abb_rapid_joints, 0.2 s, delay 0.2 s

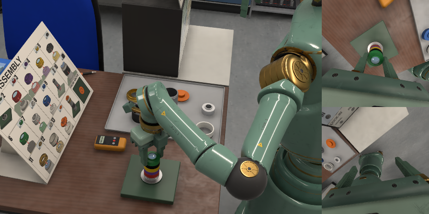R joints 126 44 -81 129 -105 121 -134, 380 -158 263, 0 0 -100, 0 -100 0, 110. L joints 145 107 -124 122 126 -123 40, 353 486 106, 0 0 -100, -35 -94 0, 43. Torso joints 192. Base. Camera -87 1172 1032, 39 -63 -67, -84 -54 3
T_ROB_R: MoveAbsJ [126.2,44.5,-81.5,128.9,-105.5,121.5,-134.4], vmax, fine, tool0;
T_ROB_R: g_MoveTo 110.0;
T_ROB_L: MoveAbsJ [145.1,107.1,-124.3,122.4,125.6,-123.0,40.3], vmax, fine, tool0;
T_ROB_L: g_MoveTo 42.7;
Set_torso [191.7];
Set_base [0.0,0.0,0.0];

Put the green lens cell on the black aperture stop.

T_ROB_L: MoveAbsJ [145.0,107.3,-124.8,122.5,124.7,-122.3,39.7], vmax, fine, tool0;
T_ROB_L: g_MoveTo 36.8;
Set_base [0.1,0.0,0.0];
